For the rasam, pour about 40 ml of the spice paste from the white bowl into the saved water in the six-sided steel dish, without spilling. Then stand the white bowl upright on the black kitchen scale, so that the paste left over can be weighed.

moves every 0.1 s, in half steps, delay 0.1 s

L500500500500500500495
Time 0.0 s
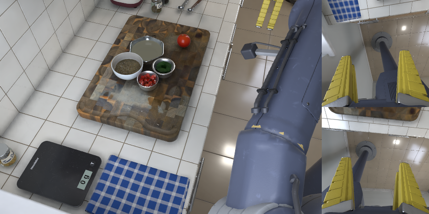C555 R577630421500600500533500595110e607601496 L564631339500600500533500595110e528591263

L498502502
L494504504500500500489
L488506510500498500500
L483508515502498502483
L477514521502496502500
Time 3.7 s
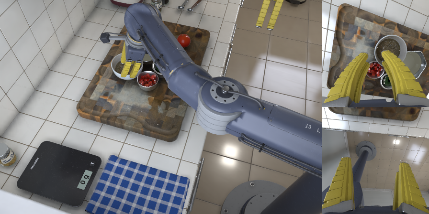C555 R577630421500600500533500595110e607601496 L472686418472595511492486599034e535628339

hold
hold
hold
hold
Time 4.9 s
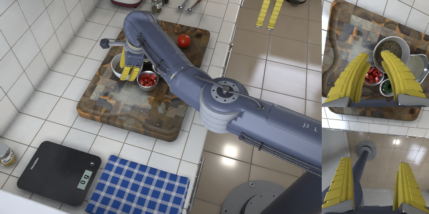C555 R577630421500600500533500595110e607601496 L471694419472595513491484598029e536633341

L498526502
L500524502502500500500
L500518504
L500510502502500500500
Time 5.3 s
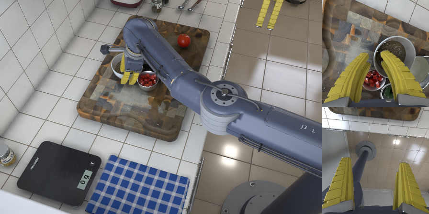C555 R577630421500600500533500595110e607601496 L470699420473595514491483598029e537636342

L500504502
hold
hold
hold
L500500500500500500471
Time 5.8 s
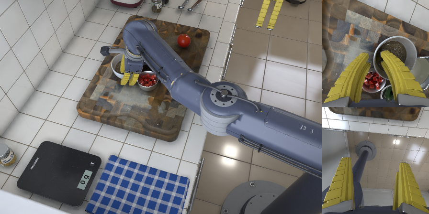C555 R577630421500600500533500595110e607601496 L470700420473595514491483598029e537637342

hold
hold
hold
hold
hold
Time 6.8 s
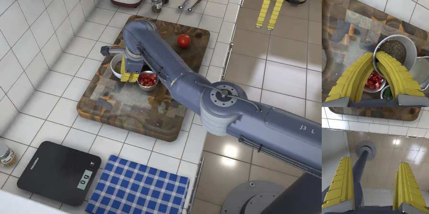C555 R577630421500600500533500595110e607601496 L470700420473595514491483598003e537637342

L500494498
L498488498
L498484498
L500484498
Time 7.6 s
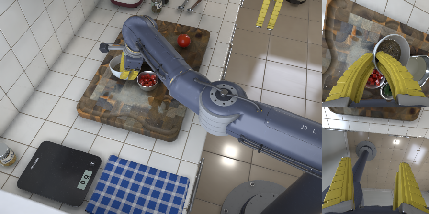C555 R577630421500600500533500595110e607601496 L470695419473595514491483598003e536634340

hold
hold
L500498500504502500500
L500498500506502500500
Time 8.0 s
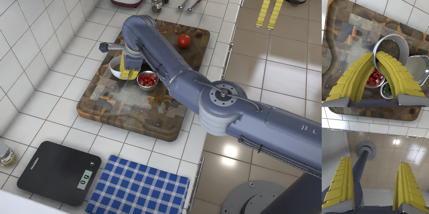C555 R577630421500600500533500595110e607601496 L470695419473595515491482598003e535634339

L500498500510502502500e487516471
L500498502514504503500
L498498502518506503500
L498496500520506503500
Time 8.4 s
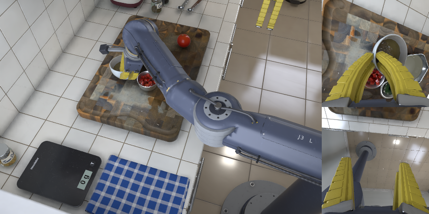C555 R577630421500600500533500595110e608601496 L470695419472593522494475597003e533637334

L502496500522506503500
L500494500522504503500
L500496500522504503500
L500496502522506503500
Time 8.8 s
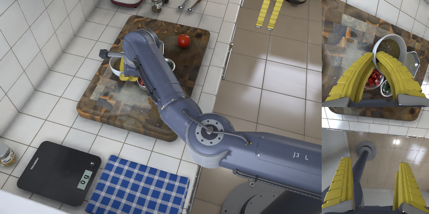C555 R577630421500600500533500595110e607601496 L470694419471589536498462592003e529641323

L500496502520506501500
L500496500516504501500
L500498500512502502500
L500500500508502502500
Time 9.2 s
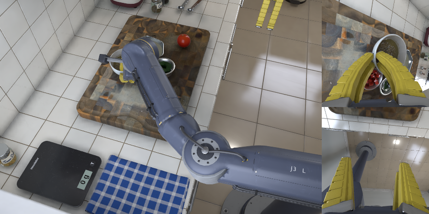C555 R577630421500600500533500595110e607601496 L470694419472583548501450587003e527647316

hold
hold
L500496500502500500500
hold
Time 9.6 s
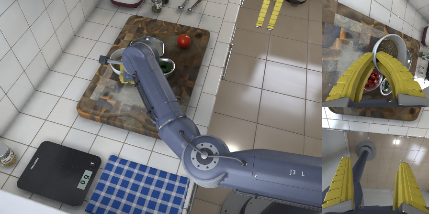C555 R577630421500600500533500595110e607601496 L470694420471582550502448586003e527648314

hold
hold
hold
hold
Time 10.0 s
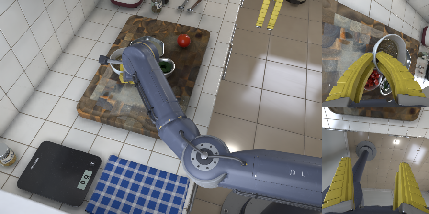C555 R577630421500600500533500595110e607601496 L470694420471582550502448586003e527648314

hold
hold
hold
L498496500500502500500
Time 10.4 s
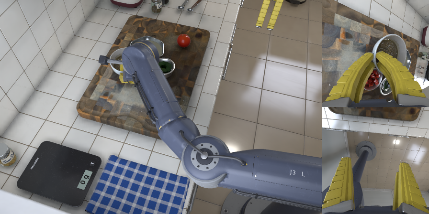C555 R577630421500600500533500595110e607601496 L470694420471582550502448586003e527648314

L498492500500504500500
L498488500500504500500
L500486500500504502500
L498484502498506502500
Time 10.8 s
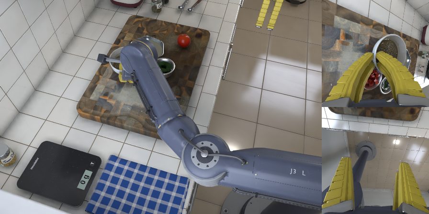C555 R577630421500600500533500595110e607601496 L470692420473582550504449586003e527647314

L500484504498506500500
L502484506498506500500
L502486510498506502500
L503486516498506502500
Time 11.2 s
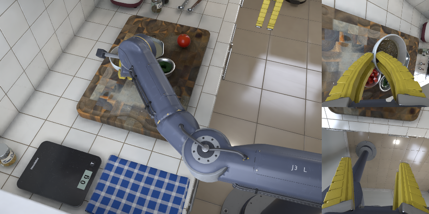C555 R577630421500600500533500595110e607601496 L470689421474583549508451587003e527645316

L505488518498504500500
L507490518500504500500
L507492522500502502500
L507494524498500506500
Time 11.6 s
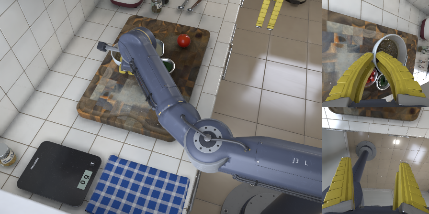C555 R577630421500600500533500595110e607601496 L471687425476584549512452587003e528642320

L507494524496500508500
L509492522496500508500
L507492522496500510500
L509494524494500512500
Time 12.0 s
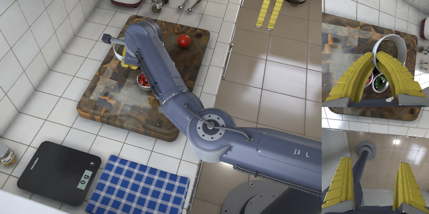C555 R577630421500600500533500595110e607601496 L473686430470584545514457589003e530639327

L509492524492500512500
L509490522492500512500
L507490520491500514500
L507492516491500514500
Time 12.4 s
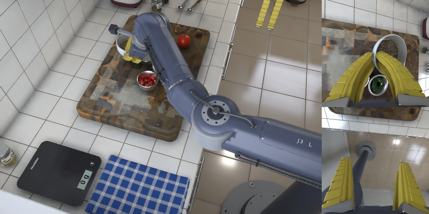C555 R577630421500600500533500595110e607601496 L474685435462584539518465592003e532636333

L507490516491500516500
L506490512491500516500
L506492508491500514500
L504492504492500512500e506496512
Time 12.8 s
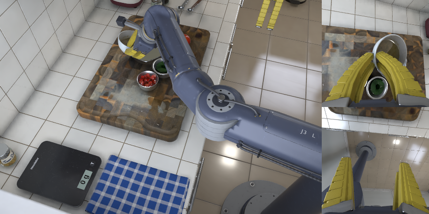C555 R577630421500600500533500595110e607601496 L475684438454582534521473594003e533634336

L502492502494500512500
L502494502494500510500
L502494502496500510500
L502494502496500508500e502484506
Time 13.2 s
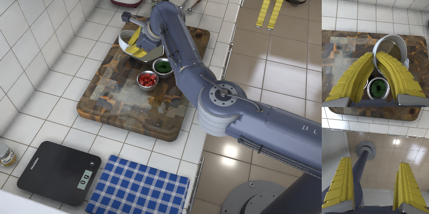C555 R577630421500600500533500595110e607601496 L476683438448580530523480595003e535632339

L502496500498500506500e502482506
Le502484504
L502498500500502500500
hold
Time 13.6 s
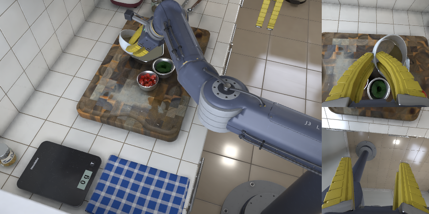C555 R577630421500600500533500595110e607601496 L476682438445579528524483596003e535630340

hold
hold
hold
hold
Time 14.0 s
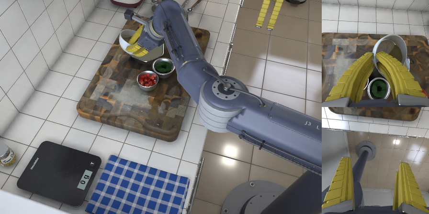C555 R577630421500600500533500595110e607601496 L476682438445579528524483595003e535630340

hold
hold
hold
L500498500500500502500
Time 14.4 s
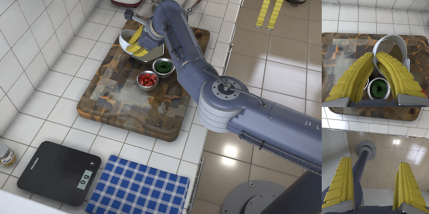C555 R577630421500600500533500595110e607601496 L476682438445579528524483595003e535630340

hold
L500498502500500502500
L500498500500498504500
L502496500498500504500
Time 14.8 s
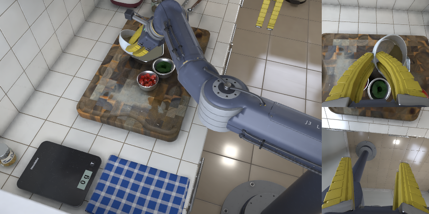C555 R577630421500600500533500595110e607601496 L476682438443578527524484596003e535629340

L504496500498500504500
L502496500498500506500
L502496502498500506500
L502496502496500506500
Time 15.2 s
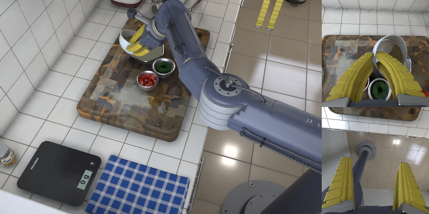C555 R577630421500600500533500595110e607601496 L476682438441576526525487596003e536629341

L502496500496500506500
L502498500498500506500
L502496502498500506500
hold
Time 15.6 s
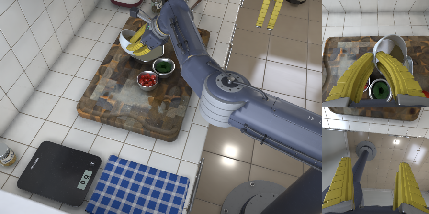C555 R577630421500600500533500595110e607601496 L477681439438575523525491596003e536628342

L502496502498500504500
hold
hold
hold
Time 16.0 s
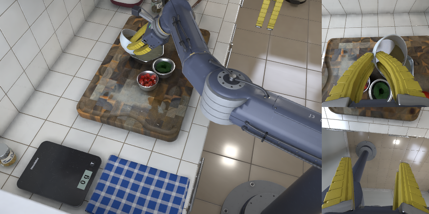C555 R577630421500600500533500595110e607601496 L477681439436574522526493596003e537627343

hold
hold
hold
hold
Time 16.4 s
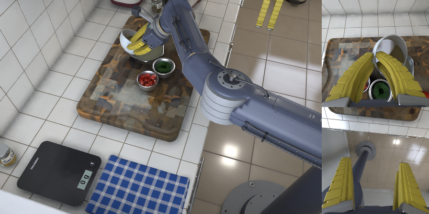C555 R577630421500600500533500595110e607601496 L477681439436574522526493596003e537627343

hold
hold
hold
hold
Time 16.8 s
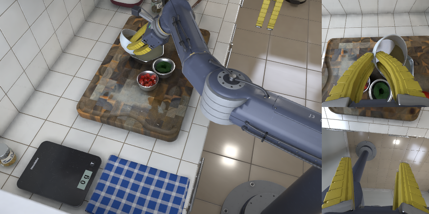C555 R577630421500600500533500595110e607601496 L477681439436574522525493596003e537627343

hold
hold
hold
hold
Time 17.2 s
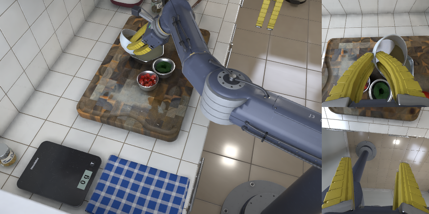C555 R577630421500600500533500595110e607601496 L477681439436574522525493596003e537627343

hold
hold
hold
hold
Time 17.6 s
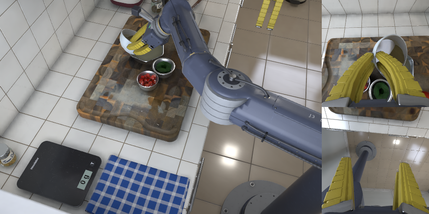C555 R577630421500600500533500595110e607601496 L477681439436574522525493596003e537627343

hold
hold
hold
hold
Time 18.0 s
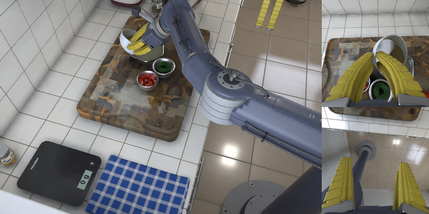C555 R577630421500600500533500595110e607601496 L477681439436574522525493596003e537627343

hold
hold
hold
hold
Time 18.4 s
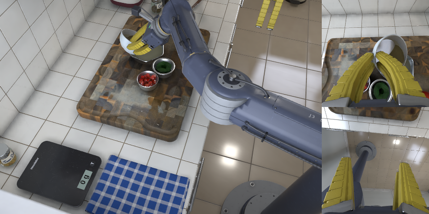C555 R577630421500600500533500595110e607601496 L477681439436574522525493596003e537627343

L500498500500500502500
Le502490504
L502496500500500502500e504484506
L502496500500500504500e504480506
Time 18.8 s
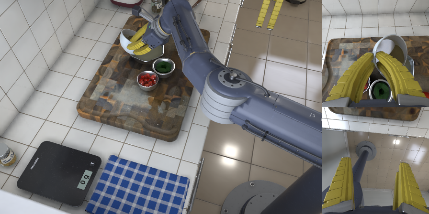C555 R577630421500600500533500595110e607601496 L477681439435573521525494597003e537627344

L502496502498500504500e504484506
L504496502498500504500
L504496502498500504500
L502498500498500504500
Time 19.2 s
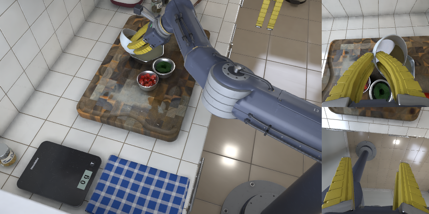C555 R577630421500600500533500595110e607601496 L477680439433571520525497597003e538623345

L502498500498500504500
L502498500498500504500
L502496502498500504500
L502496502500500504500
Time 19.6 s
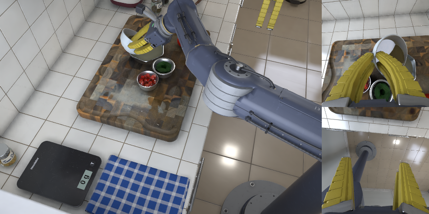C555 R577630421500600500533500595110e607601496 L478680439431570518526500597003e539623346

L502498500500500504500
L500498500
hold
hold
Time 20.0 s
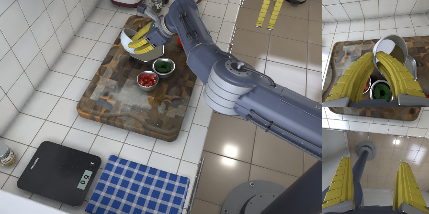C555 R577630421500600500533500595110e607601496 L478680440430569518526501597003e539623347

hold
L502498500500500502500
hold
L502498500500500502500
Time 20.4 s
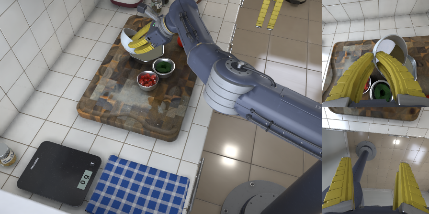C555 R577630421500600500533500595110e607601496 L478680440429569518526502597003e539622347

L500498500498502504500
L500496502498502504500
L502496502498502504500
L502496502498502506500
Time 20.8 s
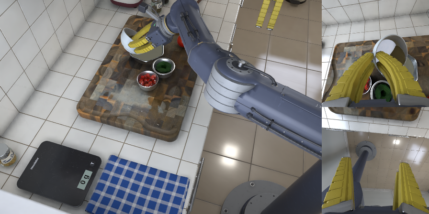C555 R577630421500600500533500595110e607601496 L478680440428567517527504596003e540622348

L502496502498502506500
L502496502498502504500
L500496502498500504500
L500498502
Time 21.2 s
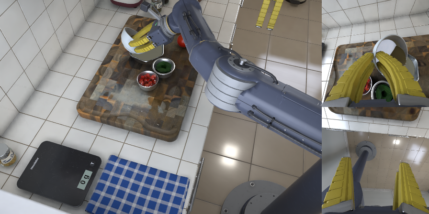C555 R577630421500600500533500595110e607601496 L478679440426565516527507596003e540622349

L500498502500500502500
hold
hold
hold
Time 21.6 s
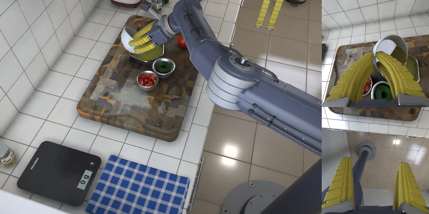C555 R577630421500600500533500595110e607601496 L478679440425564516527508596003e541622349

hold
hold
hold
hold
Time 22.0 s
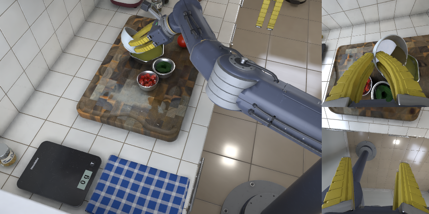C555 R577630421500600500533500595110e607601496 L478679440425564516527508596003e541622349

hold
hold
hold
hold
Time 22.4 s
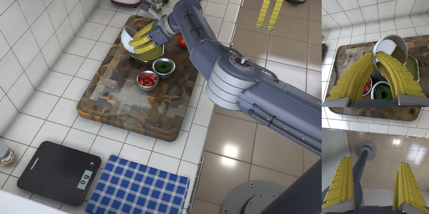C555 R577630421500600500533500595110e607601496 L478679440425564516527508596003e541622349

hold
hold
hold
hold
